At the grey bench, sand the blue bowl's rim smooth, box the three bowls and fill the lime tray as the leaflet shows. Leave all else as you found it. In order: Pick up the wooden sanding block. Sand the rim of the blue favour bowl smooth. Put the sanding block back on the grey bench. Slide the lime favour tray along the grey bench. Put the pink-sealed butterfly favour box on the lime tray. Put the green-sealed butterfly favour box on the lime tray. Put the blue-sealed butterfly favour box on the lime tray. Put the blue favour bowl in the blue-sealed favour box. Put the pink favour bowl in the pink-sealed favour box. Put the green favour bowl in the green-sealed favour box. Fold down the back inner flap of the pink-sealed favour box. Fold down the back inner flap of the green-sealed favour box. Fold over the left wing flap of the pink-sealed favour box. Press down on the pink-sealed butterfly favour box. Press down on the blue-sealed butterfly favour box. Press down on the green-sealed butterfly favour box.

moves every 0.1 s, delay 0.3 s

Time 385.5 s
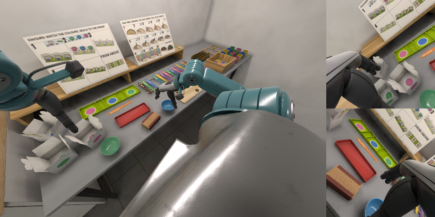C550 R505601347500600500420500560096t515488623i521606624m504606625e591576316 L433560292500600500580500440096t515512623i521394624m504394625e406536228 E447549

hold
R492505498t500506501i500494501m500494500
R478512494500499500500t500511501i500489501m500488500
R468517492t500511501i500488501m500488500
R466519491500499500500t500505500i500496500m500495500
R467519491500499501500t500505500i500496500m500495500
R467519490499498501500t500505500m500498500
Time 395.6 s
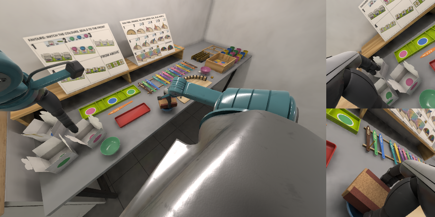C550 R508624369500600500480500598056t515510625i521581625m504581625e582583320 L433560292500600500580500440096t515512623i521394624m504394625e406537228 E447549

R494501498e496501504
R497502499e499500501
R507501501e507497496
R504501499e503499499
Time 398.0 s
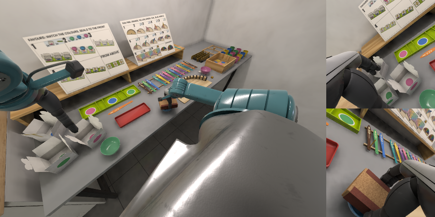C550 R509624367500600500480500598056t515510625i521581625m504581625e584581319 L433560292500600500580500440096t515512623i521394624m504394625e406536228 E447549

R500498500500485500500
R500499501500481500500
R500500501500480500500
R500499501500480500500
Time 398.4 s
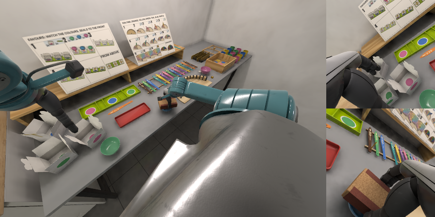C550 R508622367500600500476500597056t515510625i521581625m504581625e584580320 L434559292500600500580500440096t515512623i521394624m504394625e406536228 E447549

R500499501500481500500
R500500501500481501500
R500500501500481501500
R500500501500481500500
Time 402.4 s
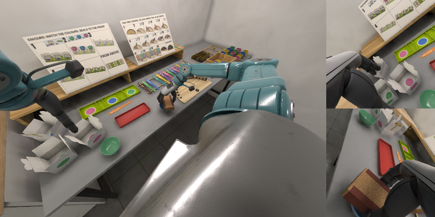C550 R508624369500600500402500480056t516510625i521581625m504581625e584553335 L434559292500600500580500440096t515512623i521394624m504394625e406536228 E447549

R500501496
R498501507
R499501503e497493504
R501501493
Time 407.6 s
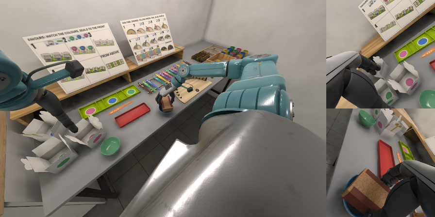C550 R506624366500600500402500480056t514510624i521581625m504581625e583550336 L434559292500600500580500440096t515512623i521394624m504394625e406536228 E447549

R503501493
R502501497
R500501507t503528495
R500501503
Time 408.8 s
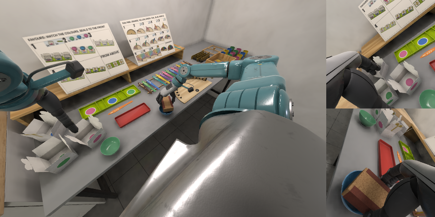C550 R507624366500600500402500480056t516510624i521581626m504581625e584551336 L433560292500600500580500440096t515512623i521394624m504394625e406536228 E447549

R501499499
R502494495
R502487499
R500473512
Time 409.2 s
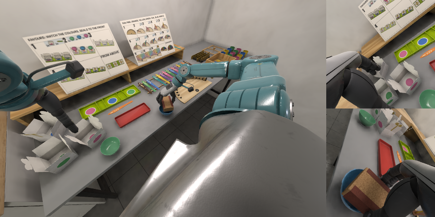C550 R507624367500600500402500480056t516510624i521581626m504581625e583551336 L433560292500600500580500440096t515512623i521394624m504394625e406536228 E447549

R500461524
R500459535
R501466541t501529495m501489497
R502480547e466450525
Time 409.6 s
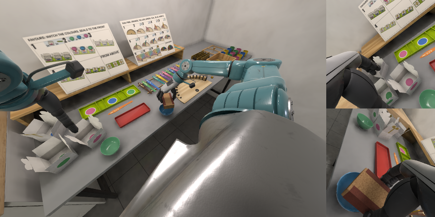C550 R507616370500600500402500480056t516510624i521581626m504581625e585552334 L433560292500600500580500440096t515512623i521394624m504394625e406536228 E447549

R502491549e456453525 Le500501500
R500498534
hold
R500500502
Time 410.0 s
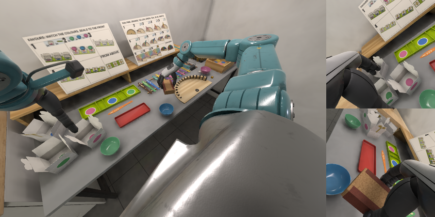C550 R509604388500600500402500480056t516510624i521581626m504581625e577538342 L434559292500600500580500440096t515512623i521394624m504394625e406536228 E447549

hold
hold
R500500481500498500500
R499501462500496500500
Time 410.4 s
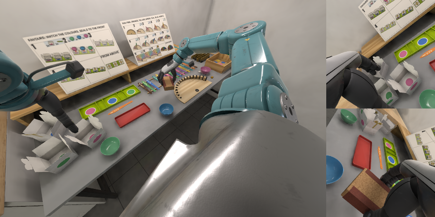C550 R508604393500600500402500480056t516510624i521581626m505581625e567532346 L433560292500600500580500440096t515512623i521394624m504394625e406537228 E447549

R498502454500496500500
R497504455500496500500
R497511458500496500500
R499518461500496500500
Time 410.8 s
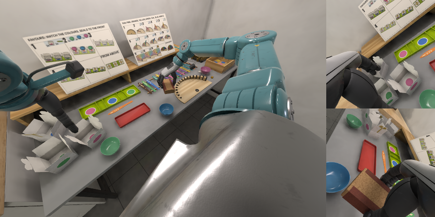C550 R508604384500600500403500476056t515510624i521581626m505581625e575536343 L433560292500600500580500440096t515512623i521394624m504394625e406537228 E447549

R499526465500495500500e510517488
R499529470500496500500e507508492
R500519482499497500500e504503496
R500507493
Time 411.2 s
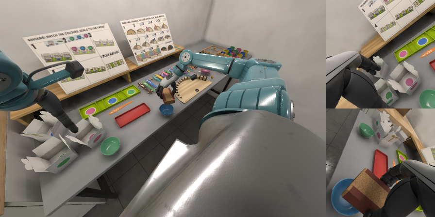C550 R507610366500600501404500471056t515510624i521581626m505581625e585553335 L433560292500600500580500440096t515512623i521394624m504394625e406537228 E447549

hold
hold
hold
R498512498
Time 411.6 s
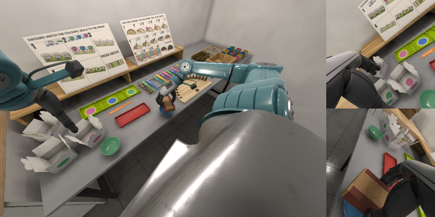C550 R507616360500600500405500468056t515510624i521581626m505581625e587555332 L434559292500600500580500440096t515512623i521394624m504394625e406537228 E447549

R496522496
R497520497
R499512500
R499506503
R498502505
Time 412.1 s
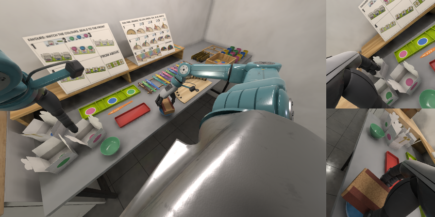C550 R506621359500600500405500467056t515510624i521581626m505581625e586554334 L434559292500600500580500440096t515512623i521394624m504394625e406537228 E447549

R501501498
R503501491
R502501496
R498501506e494491507
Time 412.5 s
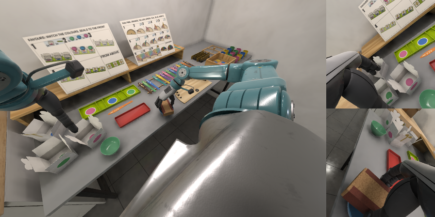C550 R505624360500600500405500467056t516510624i521581626m505581625e584553335 L434559292500600500580500440096t515512623i521394624m504394625e406537228 E447549

R499501503e498495503
R503501494e505503495
R502501497
R498501506
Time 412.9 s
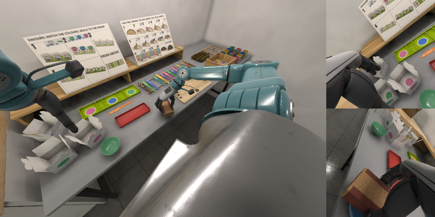C550 R505624359500600500405500467056t515510624i521581626m505581625e584553335 L433559292500600500580500440096t515512623i521394624m504394625e406537228 E447549

R499501502
R503501493
R502501497
R498501507
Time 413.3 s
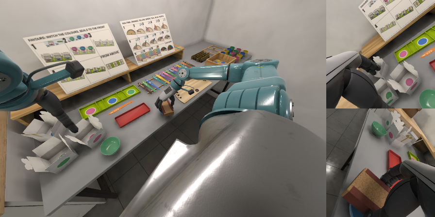C550 R505624359500600500405500467056t515510624i521581626m505581625e584552336 L433560292500600500580500440096t515512623i521394624m504394625e406537228 E447549

R499501503
R503501493
R502501496
R498501507e493490508
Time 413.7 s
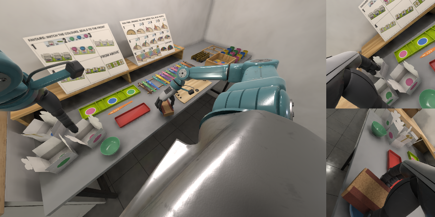C550 R505624359500600500405500467056t515510624i521581626m505581625e584553336 L433560292500600500580500440096t515512623i521394624m504394625e406537228 E447549

R498501506e494491507
R501501499
R502501495
hold
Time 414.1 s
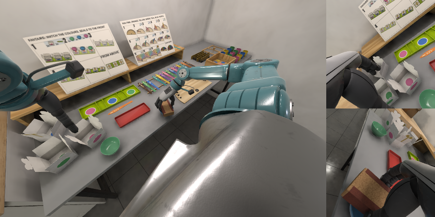C550 R505624360500600500405500467056t515510624i521581626m505581625e584552336 L433560292500600500580500440096t515512623i521394624m504394625e406537228 E447549

hold
hold
R501501500
R500501502
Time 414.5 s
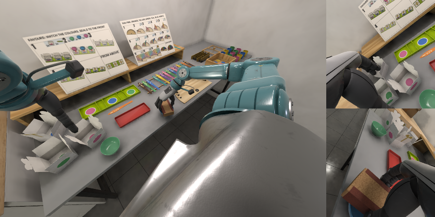C550 R505624359500600500405500467056t515510624i521581626m505581625e584552335 L433559292500600500580500440096t515512623i521394624m504394625e406537228 E447549

R498501506
R499501503
R502501493
R503501493
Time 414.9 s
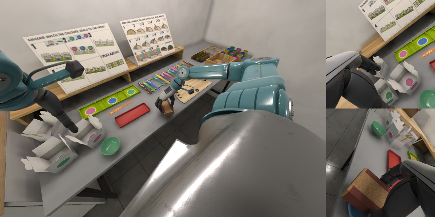C550 R505624359500600500405500467056t515510624i521581626m505581625e584552335 L433560292500600500580500440096t515512623i521394624m504394625e406537228 E447549

R499501503
R498501506
R501501497
R503501494
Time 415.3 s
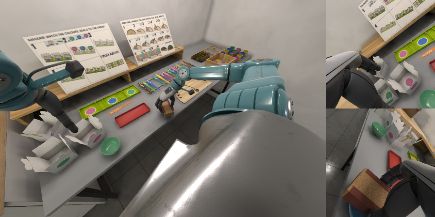C550 R505624358500600500405500468056t515510624i521581626m505581625e585553335 L433559292500600500580500440096t515512623i521394624m504394625e406537228 E447549

R500501503
R498501506
R501501497
hold
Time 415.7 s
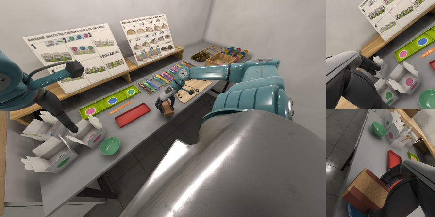C550 R505624358500600500405500468056t515510624i521581626m505581625e585553335 L433559292500600500580500440096t515512623i521394624m504394625e406537228 E447549

R500501503e495494505
R498501506e494490507
R501501497
hold
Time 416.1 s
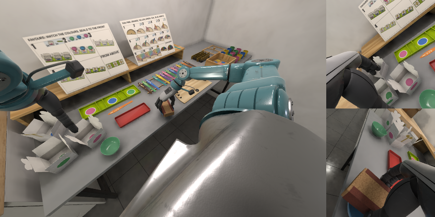C550 R505624358500600500405500467056t515510624i521581626m505581625e585553335 L433559292500600500580500440096t515512623i521394624m504394625e406537228 E447549

R499501503
R497501508
R500501503
R502498496
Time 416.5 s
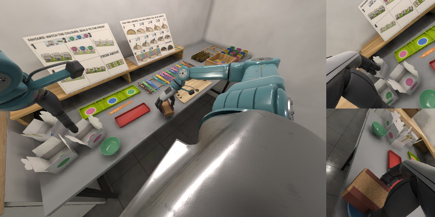C550 R505624358500600500405500467056t515510624i521581626m505581625e585552335 L433560292500600500580500440096t515512623i521394624m504394625e406537228 E447549

R502493496
R502482504500503500500
R505472514500508500500
R508467521500512500500
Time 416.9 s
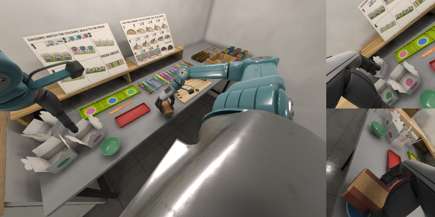C550 R505623359500600500405500467056t515510624i521581626m505581625e584551336 L433560292500600500580500440096t515512623i521394624m504394625e406537228 E447549

R510467525500513500500
R511472529500513500500
R512479534500514500500
R514488537500514499500
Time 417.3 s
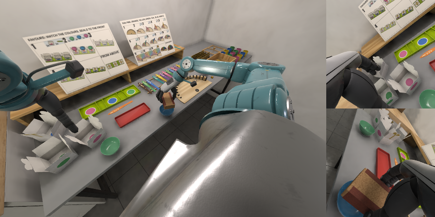C550 R507613364500600500403500477056t515510624i521581626m505581625e587554332 L433560292500600500580500440096t515512623i521394624m504394625e406537228 E447549

R515495539500513499500e495490507
R512498532500510500500e495490507
R506500516
R501500504t503529496m499490498
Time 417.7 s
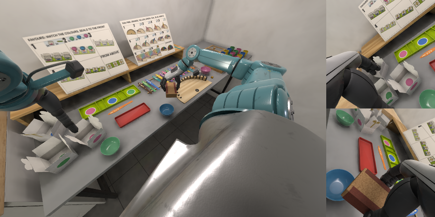C550 R513604380500600500400500499056t515510624i521581626m505581625e587554332 L433560292500600500580500440096t515512623i521394624m504394625e406537228 E447549

hold
hold
R486500481500505500500
R473501462500510500500
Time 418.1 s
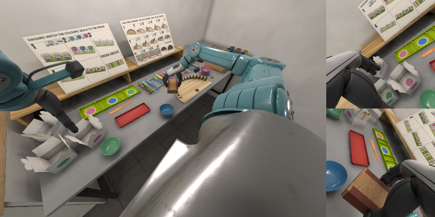C550 R516604386500600500400500506056t516510624i521581626m504581625e586552334 L433560292500600500580500440096t515512623i521394624m504394625e406537228 E447549

R467500453501512500500
R467499454501512500500
R466500454500512500500t501529495i500483497m501490498e500494502
R466500454499512501500e494487509
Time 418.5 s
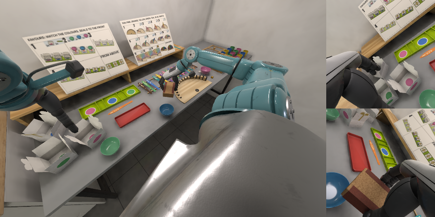C550 R508604376500600500401500515056t516510625i521581626m504581625e588554331 L433560292500600500580500440096t515512623i521394624m504394625e406537228 E447549

R467502453499512501500
R468505456500513501500
R474517465500514500500
R481530475500514500500
